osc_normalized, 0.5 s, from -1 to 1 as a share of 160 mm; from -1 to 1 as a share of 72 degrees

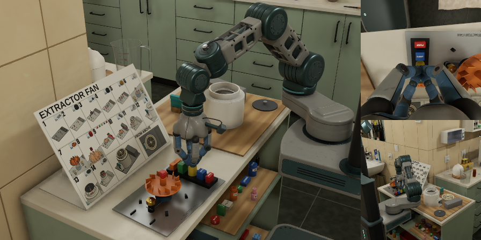R 371 329 69, 0 1 -100, 76 65 1, 0, tips 0 -9 158, 10 0 159, 0 9 159, -10 0 158. Base. Camera -176 1286 797, 46 -75 -47, -86 -51 -1

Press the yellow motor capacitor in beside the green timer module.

[0.001, -0.008, 0.036, -0.005, -0.004, 0.000, 0.86, 0.000, -0.188, 0.065, 0.234, 0.000, 0.098, 0.000, 0.236, 0.096, -0.225, 0.000, 0.091, 0.000, 0.000, 0.000]
